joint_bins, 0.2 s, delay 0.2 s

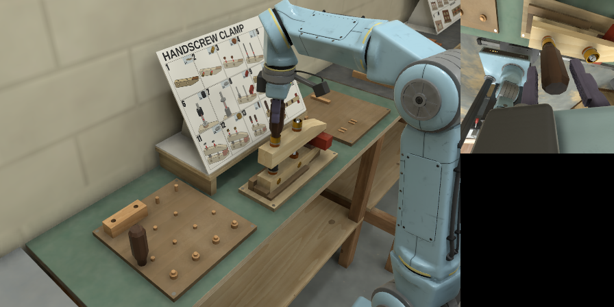R joints 21 5 7 91 -32 101 -70, 450 -99 221, 0 0 -100, 42 -91 0, 43. Torso joints 299. Base. Camera 16 562 665, 53 -63 -57, -76 -65 0

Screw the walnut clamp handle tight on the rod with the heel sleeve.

134 127 129 129 130 127 52 152 128 128 128 128
